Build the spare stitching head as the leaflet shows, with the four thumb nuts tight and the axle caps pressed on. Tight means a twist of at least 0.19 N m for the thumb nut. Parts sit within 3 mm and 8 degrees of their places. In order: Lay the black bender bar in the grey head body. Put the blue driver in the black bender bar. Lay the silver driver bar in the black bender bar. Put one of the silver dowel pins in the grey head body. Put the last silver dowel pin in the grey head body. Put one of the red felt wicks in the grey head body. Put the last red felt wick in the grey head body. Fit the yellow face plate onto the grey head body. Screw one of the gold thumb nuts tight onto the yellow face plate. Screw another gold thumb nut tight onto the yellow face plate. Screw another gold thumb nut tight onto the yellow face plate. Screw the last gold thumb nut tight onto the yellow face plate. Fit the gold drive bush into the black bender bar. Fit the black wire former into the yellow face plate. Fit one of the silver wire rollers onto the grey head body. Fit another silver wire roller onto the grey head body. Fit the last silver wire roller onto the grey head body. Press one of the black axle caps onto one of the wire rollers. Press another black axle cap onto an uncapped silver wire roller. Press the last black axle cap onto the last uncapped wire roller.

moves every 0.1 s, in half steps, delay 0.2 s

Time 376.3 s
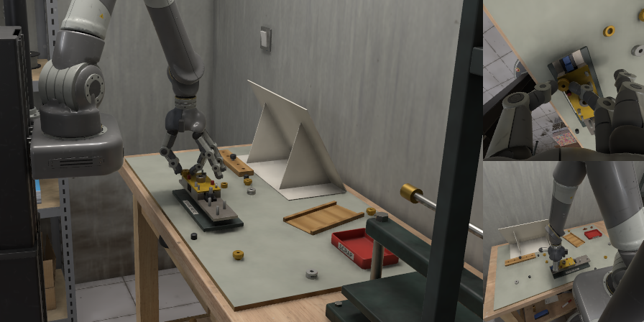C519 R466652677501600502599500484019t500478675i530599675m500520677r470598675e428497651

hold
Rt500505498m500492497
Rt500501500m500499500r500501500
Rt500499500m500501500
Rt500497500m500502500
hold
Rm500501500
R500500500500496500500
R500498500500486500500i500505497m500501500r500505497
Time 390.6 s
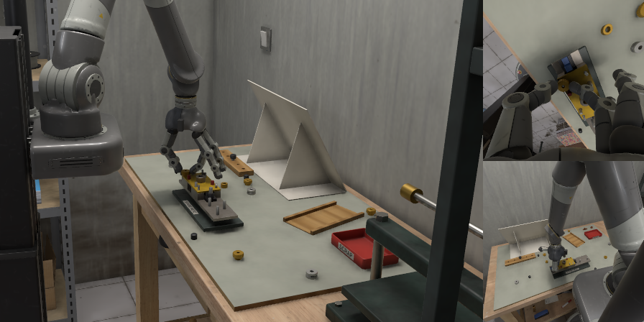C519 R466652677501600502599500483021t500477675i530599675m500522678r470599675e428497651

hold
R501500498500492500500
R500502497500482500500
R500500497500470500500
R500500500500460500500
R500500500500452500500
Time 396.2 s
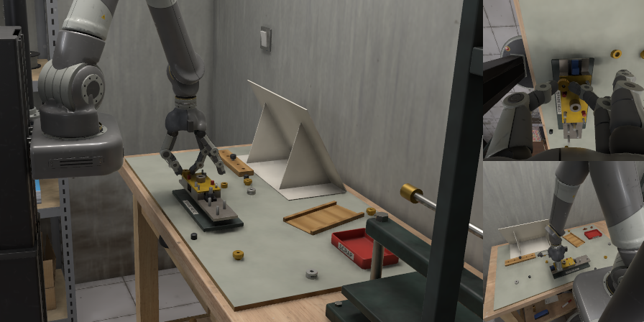C519 R467653677500600502596499529018t500478675i530603673m500519677r470595676e431497648

R500502500500506500500
hold
R500500500500504500500
R500500500500504500500
R500500500500504500500
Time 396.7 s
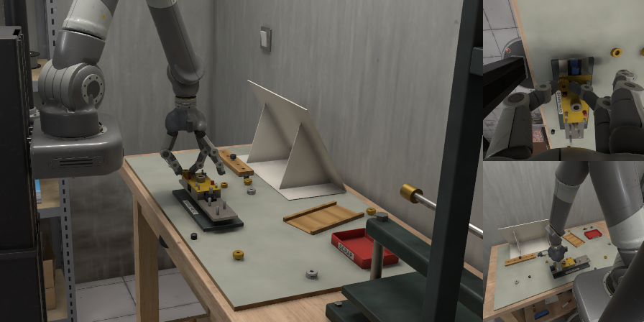C519 R467653677500600502597499526018t500478675i530603673m500520678r470595676e431497648

R500500500500506500500
hold
R500502500500504500500
R500500500500508500500
R500500500500510500500
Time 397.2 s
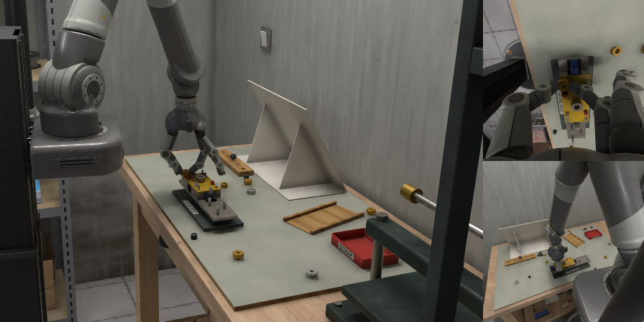C519 R467653677500600502597500523018t500478675i530603673m500520678r470595676e431497649

R500502500500510500500
R500500500500510500500
R500500500500510500500
R500502500498510499500
R500502500498510499500
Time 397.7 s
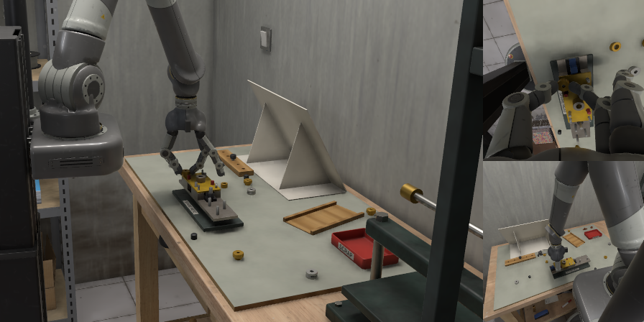C519 R467653677500600502599500515018t500478675i530603673m500520678r470595676e430497649

R500500500501510498500
R500502500501510498500
R501502498500510500500
R501502498500510500500
R500502500500510500500
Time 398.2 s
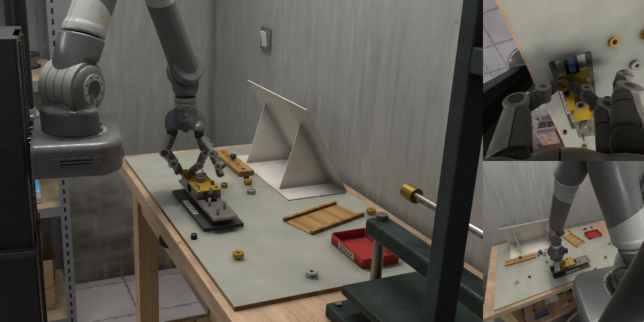C519 R467653677501600502600499507018t500478675i530603673m500520678r470595676e430497650

R500502500500510500500
R500502500500510500500
R500502500500508500500
R500502500500508500500
R500502500500510500500
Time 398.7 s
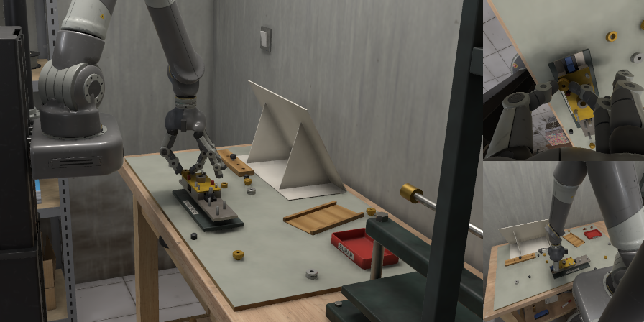C519 R467652677500600502600500497017t500479675i530603673m500519678r470595676e429497650

R500502500500510500500
R500502500500510500500
R500504500500508500500
R501504498498506499500t500515494m500472487r500499500
hold
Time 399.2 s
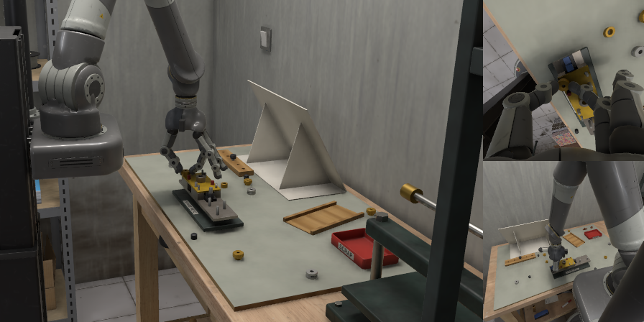C519 R466652677500600502599500488016t500479674i530603673m500519678r470595676e429497650

hold
R500500500500500500500
hold
Rt500514495m500475489
Rt500507498i500506496m500484493r500502499
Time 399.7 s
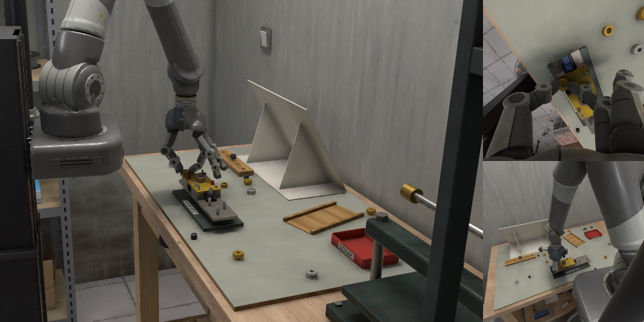C519 R467651677501600501599500487010t500481674i530603673m500515675r470594676e428497650

R496508499t500507498m500483493
Ri500504498r500503499
Rt500501500i500509494m500491496r500510495
Rt500492502i500515489m500504501r500520489
Rt500487504i500511492m500512503r500521487
Rt500485504i500507494m500514503r500516489
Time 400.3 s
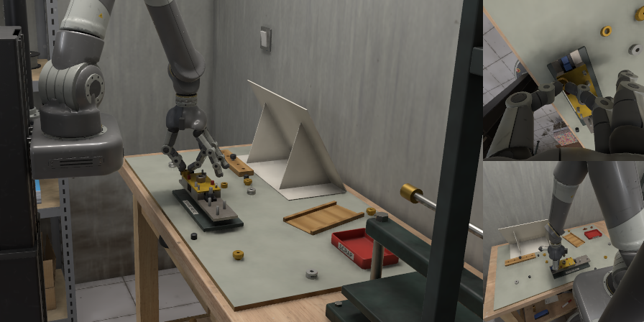C519 R467651677501600501599499487003t500486672i530610669m500513675r470602673e428497650

Rt500482505i500507494m500515504
Rt500481505i500505496m500506501r500506494
Rt500479506i500505496m500501500
Rt500487504i500505496m500498500r500503497
R500502500501494498500t500501500
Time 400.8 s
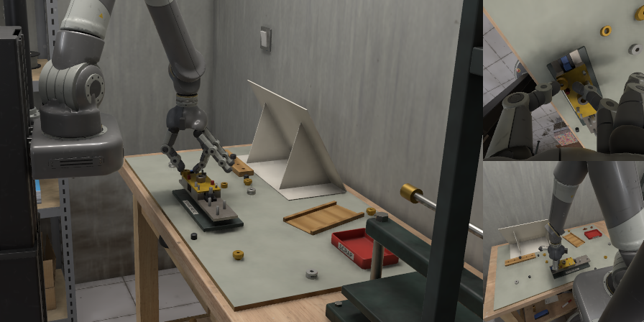C519 R466652677500600501599500487031t500473675i530621660m500527678r470622659e428497651

R500502497501488498500t500506499m500499500
R498502499500482497500
R500502500500474497500t500504499
R500502500501470496500
R500500500501470496500
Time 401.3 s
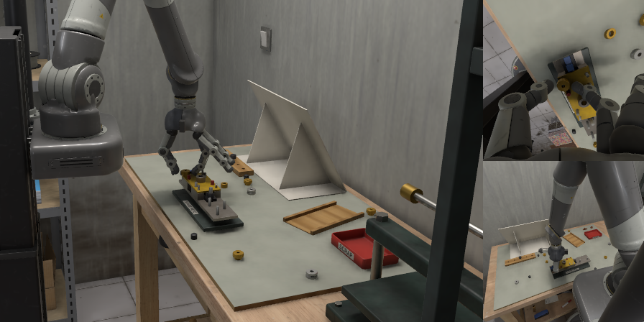C519 R466653677502600502600498498032t500471676i530625657m500526678r470625657e429497650

R500500500501470496500
R500500500501470496500
R498500499501470496500
R501502498501470496500
R500502500501472496500
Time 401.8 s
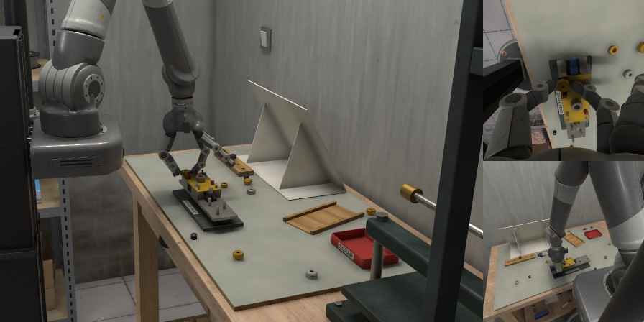C519 R467653677505600503596494528030t500472676i530625657m500526678r470625657e429496648

R500500500501474496500
R498500499501480498500
R500500497501488498500
hold
hold
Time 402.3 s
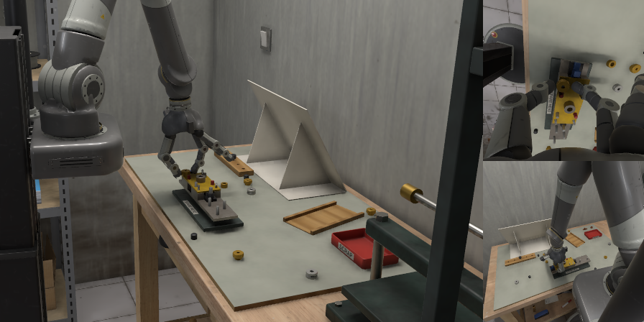C519 R467653678507600506587491549030t500472676i530625657m500526678r470625657e430496647

Rt500501500m500499500
R499500502t500505500m500494500
hold
R499500502t500505500m500494500
Rt500502500m500495500
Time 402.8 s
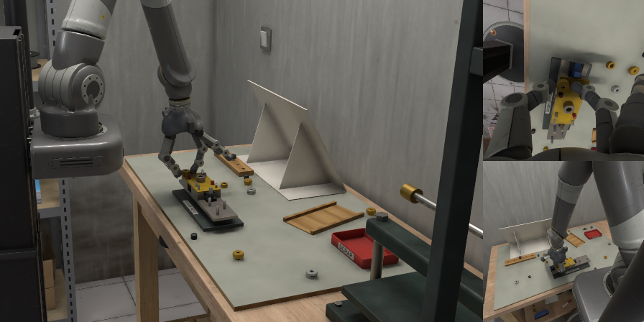C519 R467653678508599506586490550023t500475676i530625657m500522678r470625657e430496646

R500500500500502500500t500508497i500497503m500487495r500497503
R500500500500506500500t500517493i500493506m500474488r500494505
R498500499500508500500t500523490i500493506m500467483r500493506
R498500499500508500500i500492506m500467483r500492506
R498500499500508500500t500523490i500492506m500466482r500492506
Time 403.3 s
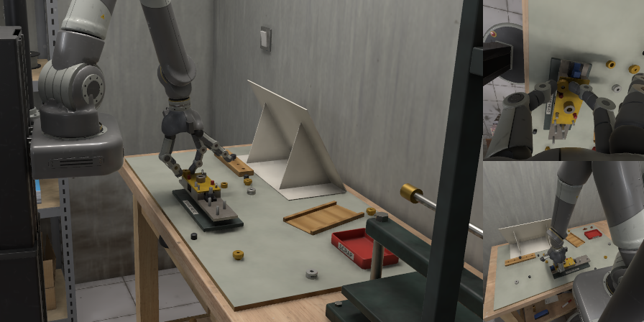C519 R467653678508600506587490548018t500477675i530620661m500519678r470621660e430496647

R498498499500508500500i500492506m500465482r500492506
R500498500500508500500i500492505r500492505
R500498500500506500500i500492505r500492505
R500498500500508500500i500493504r500492505
R498500499500508500500i500493504r500492505
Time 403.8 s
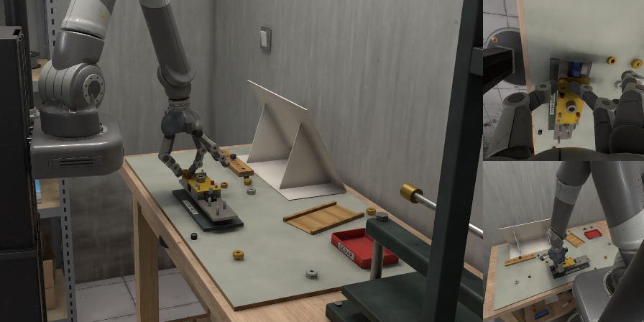C519 R467653678508600505591490541017t500478675i530607670m500519678r470607670e429496648

R498498499500506500500i500494503r500492504
hold
R500500500500504500500i500496502r500496502
Ri500496502r500497501
R500498500500504500500
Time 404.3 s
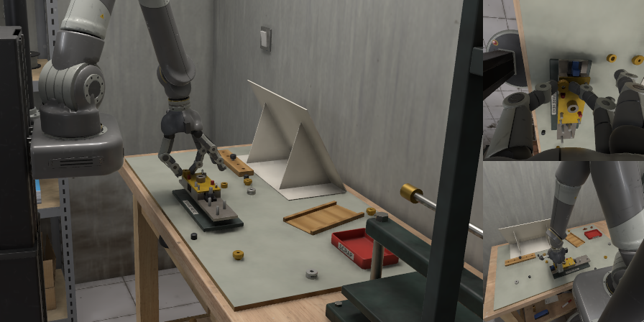C519 R467653678509600505593490537017t500478675i530599675m500519678r470597675e428496648

hold
R498500499502504501500
hold
R500498500500504500500
hold
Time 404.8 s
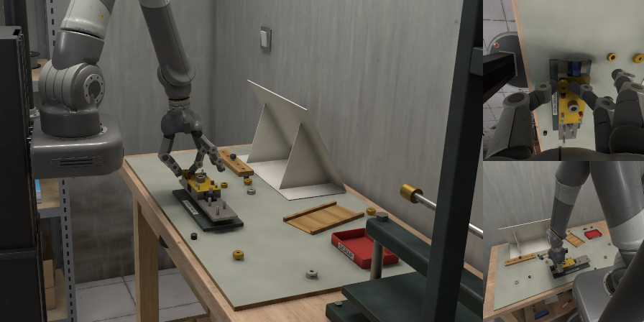C519 R467653678508600505593491535017t500478675i530596676m500519678r470595676e428496648

R498500499500504500500
R498500499500506500500
hold
R498500499500504500500
R498500499500504500500
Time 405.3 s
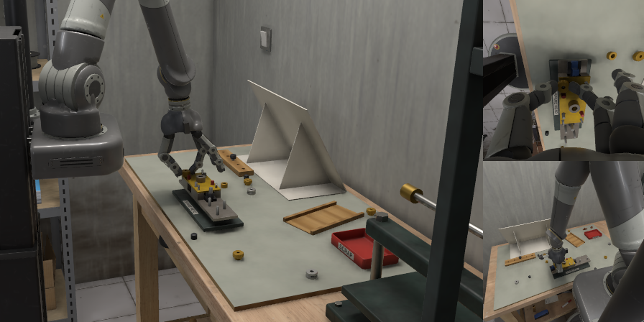C519 R467653678509600505594490532017t500478675i530596676m500519678r470595676e428496649

R500500500500498500500
R500500500500498500500
hold
hold
hold
R500500500500504500500t500524489i500499500m500462479
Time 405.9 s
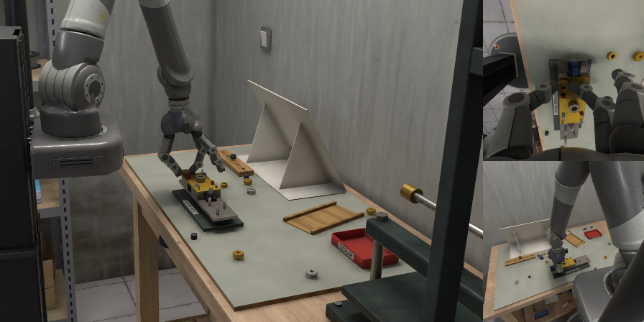C519 R467653678509600505594490533017t500478675i530596676m500519678r470595676e428496649

R500500500500508500500t500526488m500460477
R500500500500510500500i500499500m500459477
R500500500500510500500
R500500500500510500500
R500500500500508500500
R500500500500506500500
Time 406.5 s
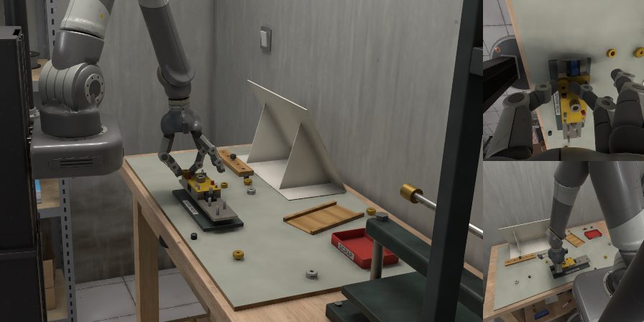C519 R467653677509600504596490527017t500478675i530595676m500519678r470595676e427496649

R500500500500506500500
hold
R500500500500504500500
R500500500500504500500
R500500500500504500500
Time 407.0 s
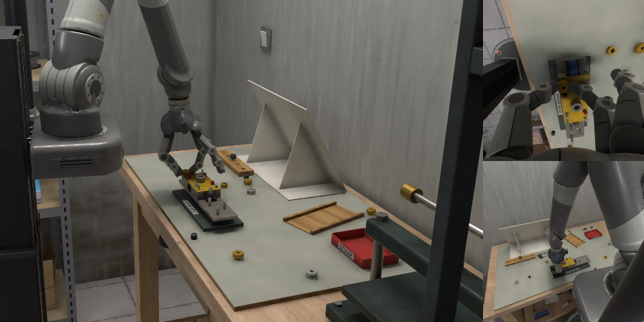C519 R467653677509600504597491523017t500478675i530594676m500519678r470595676e427497650

R500500500500506500500
hold
R500500500500504500500
R500500500500500500500
hold
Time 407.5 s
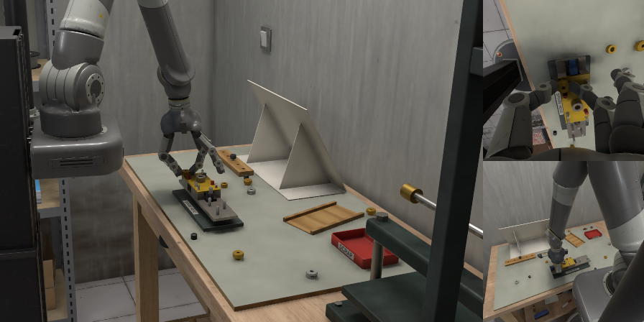C519 R467653677509600503597491520017t500478675i530594676m500519678r470595676e426497650

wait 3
Rt500523490m500464481
Rt500510497m500484494
Rt500499500m500500501
Rt500498500m500501500
Rt500497500m500502500
Rt500497500m500503499
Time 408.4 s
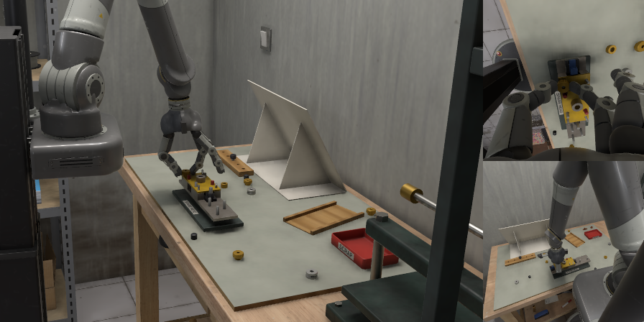C519 R467653677509600503597491521022t500476675i530594676m500521679r470595676e426497650

Rt500495500i500513494m500506499r500512494
Ri500520489r500517491
Rt500498500i500519489r500517490
Ri500514490r500516489
Ri500511491r500513490
R500494500i500505496r500510492
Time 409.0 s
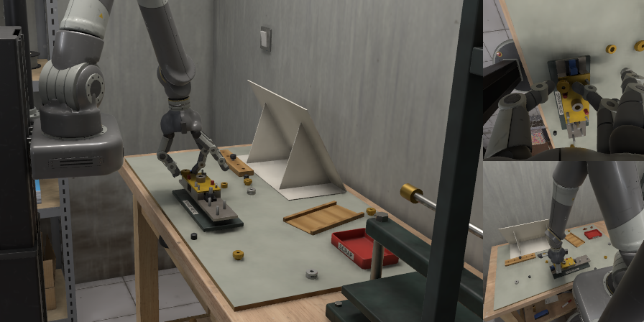C519 R467653677509600503597491521032t500471676i530615665m500527678r470612667e426497650

R500488500i500508493
R498474499i500505496
R500462500i500503497
R506458502500492500500
R513462506499480502500i500502498
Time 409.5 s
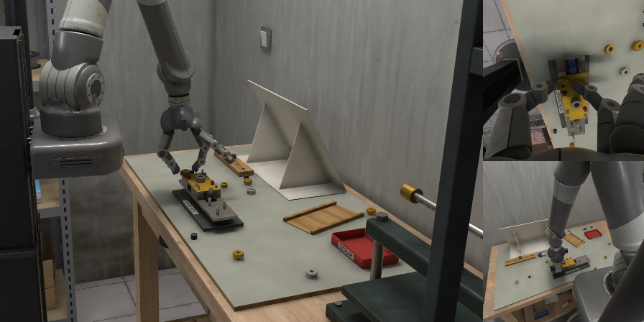C519 R467649677509600503597491520033t500471676i530624658m500527678r470624657e423494646

R519476512499472502500i500504496
R522490515499470502500i500504496
R523498516499468502500
R523500516499466502500i500504496
R523502516499466502500
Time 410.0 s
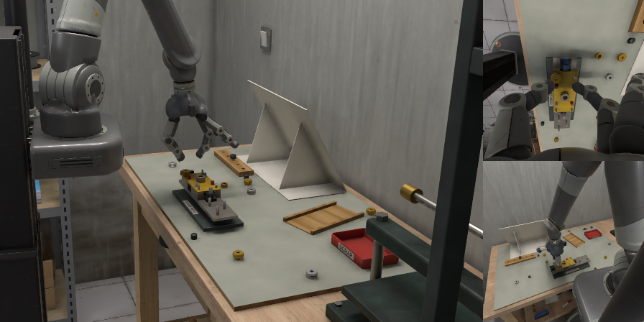C519 R471642681507600505590492542033t500471676i530622659m500527678r470624657e425493642

R522502515499468502500
R522500515500468500500
R522500515500468500500
R522500515499468502500
R523500516499466502500
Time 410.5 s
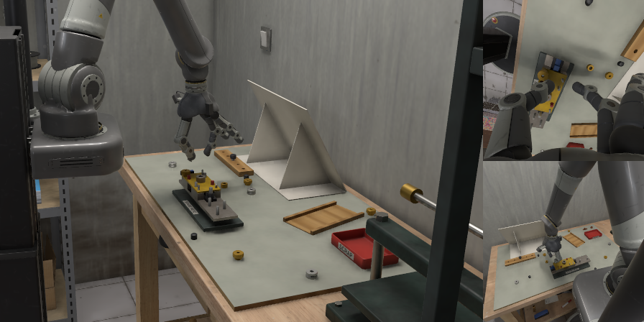C519 R477642685505600505574493567033t500471676i530622660m500527678r470624657e430494643

R523500516500466500500
R523500516500468500500
R523500516500468500500
R522500515499468502500
R522502515499468502500
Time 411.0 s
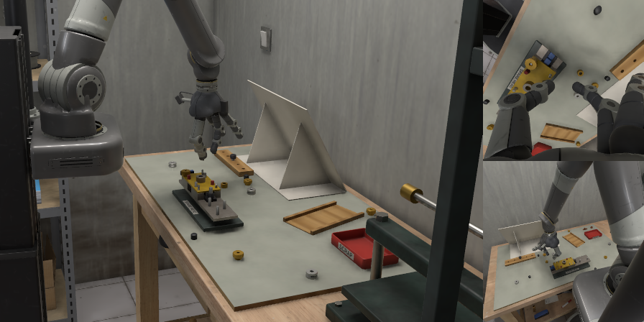C519 R484642691502600505546494589033t500471676i530622660m500527678r470624657e437497645

R522500515500468500500
R523500516498466499500
R523500516498466499500
R523500516500468500500
R522500515499468502500
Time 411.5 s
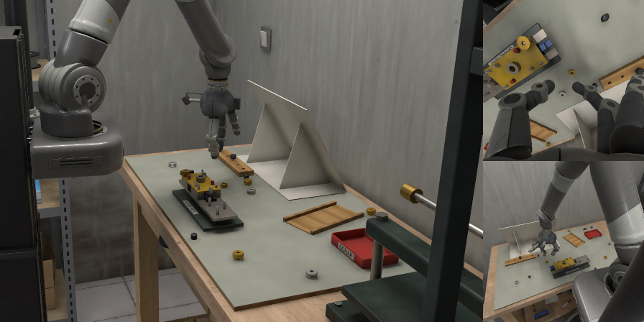C519 R490643696500600504515496599033t500471676i530622660m500527678r470624657e444501646

R522500515498468499500
R523502516498468499500
R523500516498466499500
R522500515498466499500
R522500515500468500500
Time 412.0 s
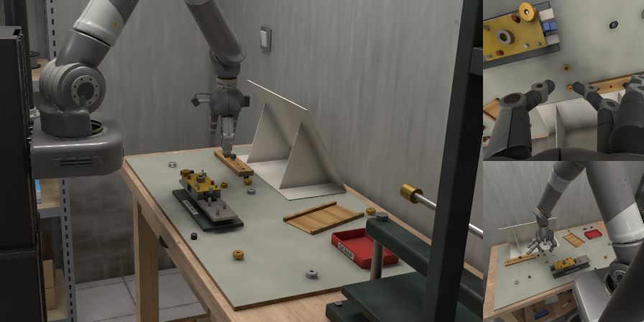C519 R496643701499600502482498598033t500471676i530622660m500527678r470624657e450504647

R522500515500468500500
R523504516498466499500
R523508516498468499500e516516512
R524514514500468500500
R524522511500468500500
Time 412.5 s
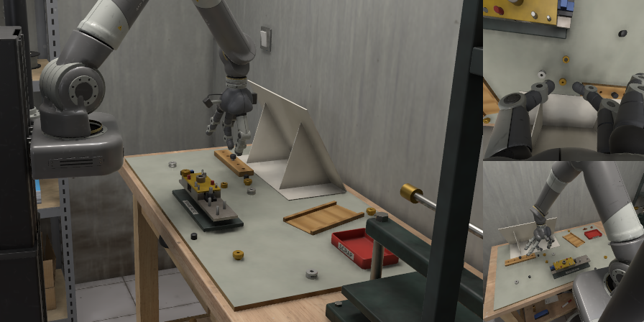C519 R502643706499600501451499587033t500471676i530622660m500527678r470624657e455508649

R527530508501470498500
R525534510501472498500
R521538509500474500500
R519542508500476500500
R513544506501484498500
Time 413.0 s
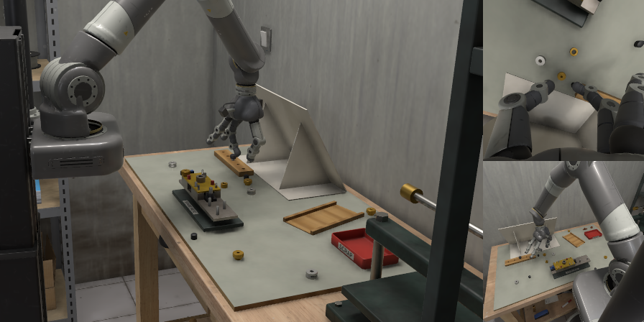C519 R508650709499600500430499571033t500471676i530622660m500527678r470624657e462514651

R505542504501494498500
R499532502501498498500
R500522500
R501510498
hold
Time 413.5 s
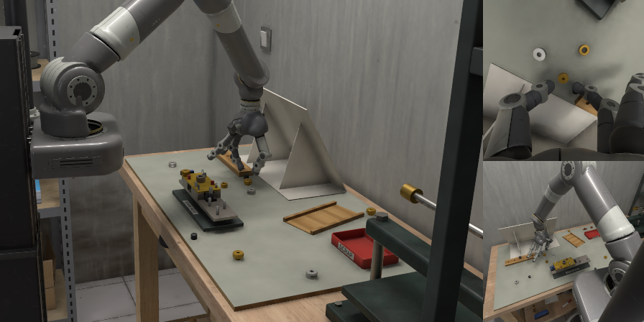C519 R510661711499600500421499561033t500471676i530622660m500527678r470624657e468522654

R498500499
hold
Rt500498500m500502500
R500502500
R500506500
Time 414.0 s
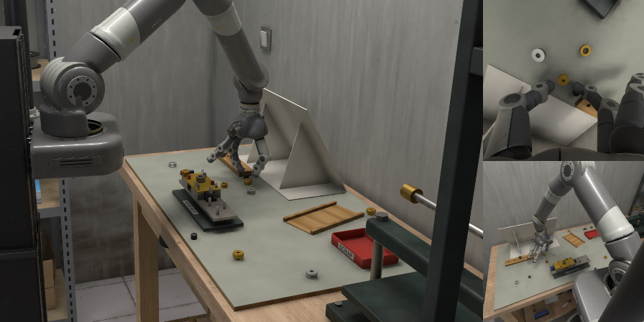C519 R510663711499600500421499561033t500471676i530622660m500528678r470624657e468523654

R500508500
R500510500t500499500
R500510500
R500510500
R500510500
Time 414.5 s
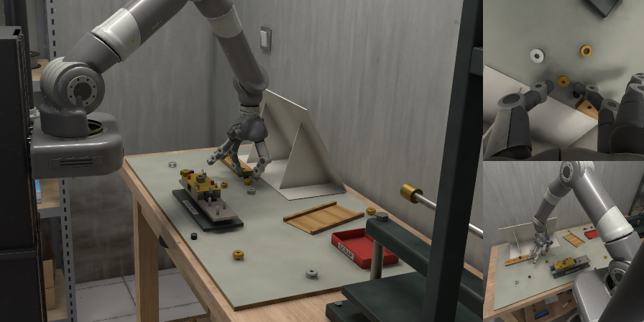C519 R510665711499600500421499562036t500469676i530622660m500529678r470624657e469524655

R500510500
R500510500
R500510500
R500510500
R500508500
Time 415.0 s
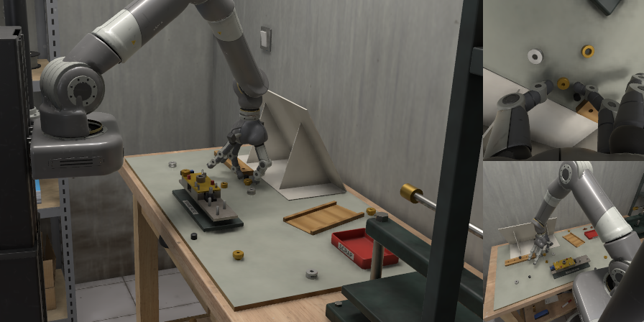C519 R510668711499600500421499561037t500469676i530622660m500529678r470624657e470526656

R500506500
hold
R500502500
R500502500
R500502500
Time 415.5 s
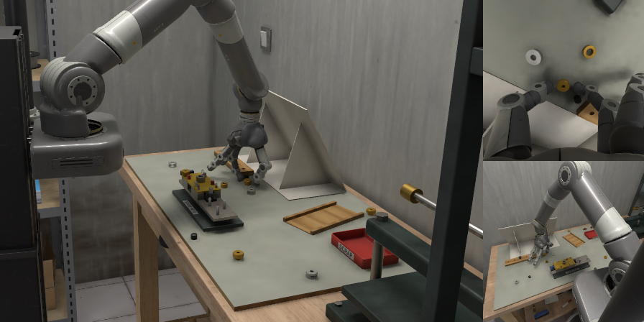C519 R510669711499600500421499561037t500469676i530622660m500529678r470624657e471527657

R500502500
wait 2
Rt500502500i500503497m500499500
Rt500510500m500490500
Rt500502500i500502498m500497500
Rt500505499i500501499m500492498r500496504
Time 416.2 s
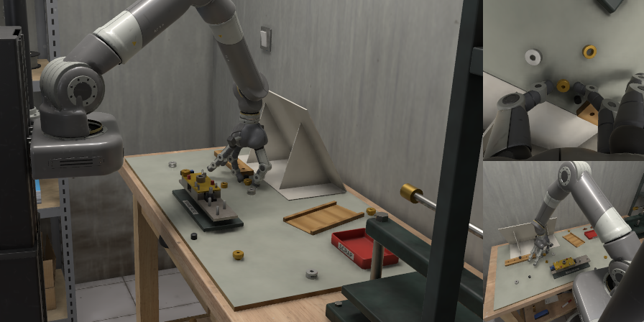C519 R510670711499600500421499561035t500470676i530622660m500529678r470624657e471527657

Rt500509497i500497503m500487496r500493506
Rt500510497i500493505m500486496r500493506
Ri500492506r500492506
Rt500508498i500492506r500492506
Ri500492505m500489496r500492506
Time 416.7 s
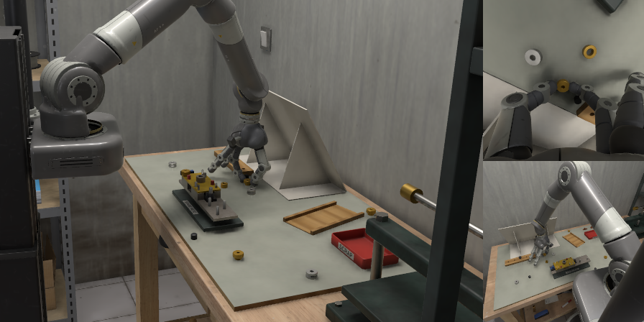C519 R510670711499600500421499561020t500476675i530617664m500520676r470618662e471527657

Rt500508498r500492505
Rr500493505
Ri500494503r500494503
R498496499i500493504m500488496r500496502
R498488499i500493504r500499500
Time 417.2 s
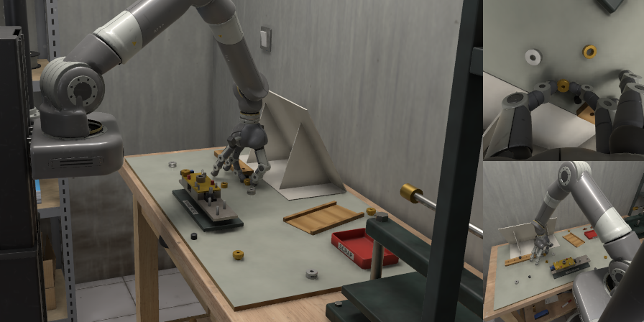C519 R510670711499600500421499561020t500477675i530606671m500520677r470606671e471527657

R500474500i500495502r500496502
R500462500
R495450496500504500500i500498501r500495502
R491444493500508500500i500498501
R483448486499516502500r500497501
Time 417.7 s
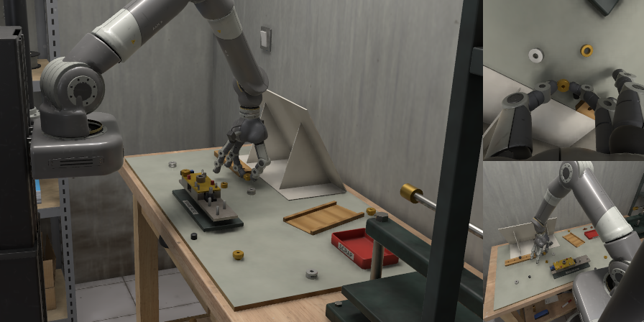C519 R510663711499600500421499562020t500477675i530597675m500520677r470600674e468522654

R475458480499524502500r500497501
R472464481500526500500
R470468479500526500500
R470468479499526502500
R473468479499528502500
